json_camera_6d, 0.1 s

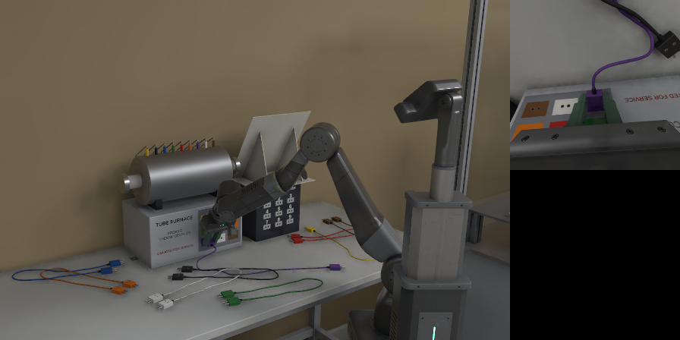R -152 242 1902, -31 73 61, -81 12 -57, 24. Base. Camera 781, 1 -97 -25
{"arm": {"position": [-0.152, 0.242, 1.902], "rotation": [0.489, 0.672, -0.555, -0.813, 0.122, -0.569], "gripper": 0.024}, "base": [0.000, 0.000, 0.000]}

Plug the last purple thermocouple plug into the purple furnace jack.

{"arm": {"position": [-0.152, 0.242, 1.902], "rotation": [0.491, 0.670, -0.557, -0.813, 0.123, -0.568], "gripper": 0.000}, "base": [0.000, 0.000, 0.000]}
